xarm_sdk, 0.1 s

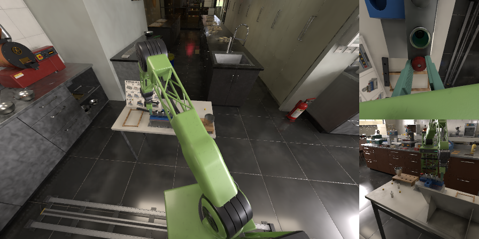R 906 284 145, 0 0 -100, -100 1 0, 28. Base. Camera 19 179 938, 68 -13 -72, -19 -98 0
arm.set_servo_cartesian([906.5, 283.7, 145.2, 179.9, 0.2, -90.6])
arm.set_gripper_position(233)
base.move(0.0, 0.0, 0.0)

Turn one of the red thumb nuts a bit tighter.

arm.set_servo_cartesian([905.5, 283.8, 146.2, 179.9, 0.2, -97.8])
arm.set_gripper_position(131)
